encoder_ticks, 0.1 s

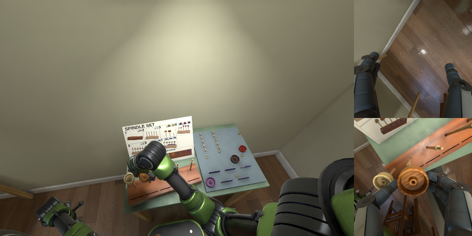R joints -45 6 123 16 -93 160, 363 104 1048, 0 -1 -100, -32 -95 1, 53, tips 0 -36 145, 12 35 146, -12 34 146. L joints 54 3 75 -6 -92 -14, 322 559 740, 30 29 -91, -71 -57 -42, 126, tips 0 75 145, 12 -74 147, -12 -74 147. Torso joints 713. Base. Head -9 49. Camera 110 -9 1716, 65 -10 -75, -15 -99 0
1537,2115,3450,2235,995,3865,53,0,-36,145,12,35,146,-12,34,146,2666,2082,2899,1984,999,1892,126,0,75,145,12,-74,147,-12,-74,147,713,0,0,2048,1949,2602

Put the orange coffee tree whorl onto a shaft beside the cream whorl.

1514,2119,3438,2230,1010,3874,38,0,-25,143,12,25,145,-12,24,145,2666,2082,2900,1984,998,1892,126,0,75,145,12,-74,147,-12,-74,147,713,0,0,2048,1949,2602
